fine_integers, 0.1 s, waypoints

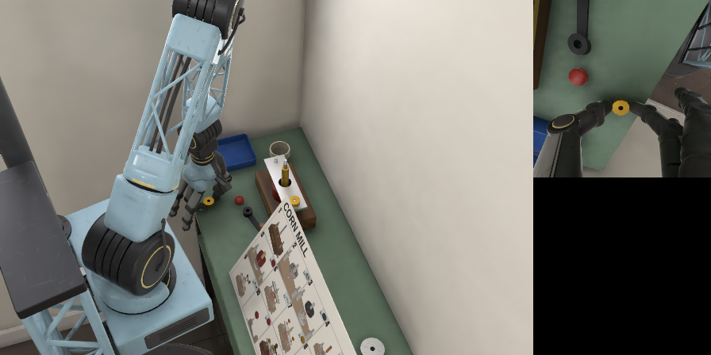R 347 305 23, 0 0 -100, -98 -19 0, 27, tips 0 -28 175, 30 94 176, 0 22 178, -30 95 176. Camera -52 -772 1482, 30 56 -77, 88 -48 -1
34737,30462,2329,-24191,19991,29,2678,0,-2841,17542,3034,9432,17620,0,2167,17788,-3034,9495,17606

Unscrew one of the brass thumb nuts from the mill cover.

34755,30465,2274,-24191,19990,30,2668,0,-2741,17516,3034,9485,17644,0,2133,17773,-3034,9491,17615
